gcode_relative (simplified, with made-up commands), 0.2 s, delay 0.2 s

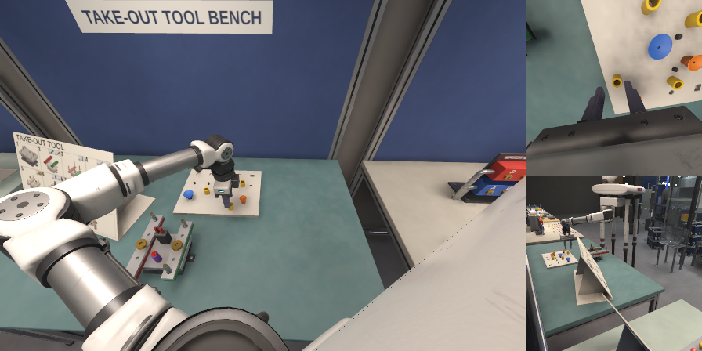R 690 -149 76, 0 1 -100, 86 -52 0, 36. Base. Camera 242 -40 628, 62 -35 -70, -49 -87 0

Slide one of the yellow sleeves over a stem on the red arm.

G4 P0
